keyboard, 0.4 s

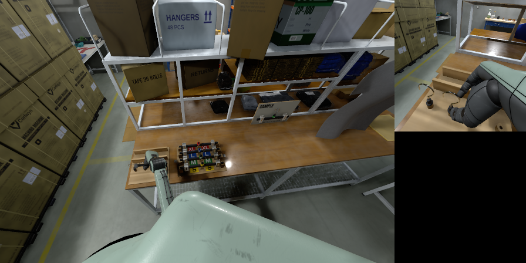R -347 828 435, -50 87 -6, -12 0 99, 14, tips 19 32 149, 20 79 150, 8 53 90, -13 49 80. Base. Head -69 49. Camera 911, 0 75 66, 100 0 0

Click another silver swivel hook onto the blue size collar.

> a16 f35 s1 x11 thumb 0 7 -1 index 2 -10 0
